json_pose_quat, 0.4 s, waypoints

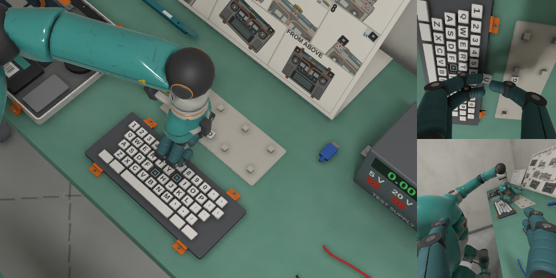R 347 -253 204, 3 99 -10, 95 -6 -31, 126, tips 0 -75 146, 12 74 147, -12 74 147. L 497 162 30, 1 1 -100, 100 4 1, 7, tips 0 13 130, 12 -13 131, -12 -9 130. Base. Camera 72 -194 1083, 39 28 -88, 66 -75 5
{"right": {"position": [0.347, -0.253, 0.204], "rotation": [0.538, -0.608, -0.426, -0.399], "gripper": 0.126, "thumb": [0.000, -0.075, 0.146], "index": [0.012, 0.074, 0.147], "middle": [-0.012, 0.074, 0.147]}, "left": {"position": [0.497, 0.162, 0.030], "rotation": [0.002, 0.692, 0.722, 0.006], "gripper": 0.007, "thumb": [0.000, 0.013, 0.130], "index": [0.012, -0.013, 0.131], "middle": [-0.012, -0.009, 0.130]}, "base": [0.000, 0.000, 0.000]}

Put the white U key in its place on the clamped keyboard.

{"left": {"position": [0.456, 0.135, 0.023], "rotation": [0.000, 0.654, 0.757, 0.003], "gripper": 0.000, "thumb": [0.000, 0.009, 0.128], "index": [0.012, -0.008, 0.129]}}
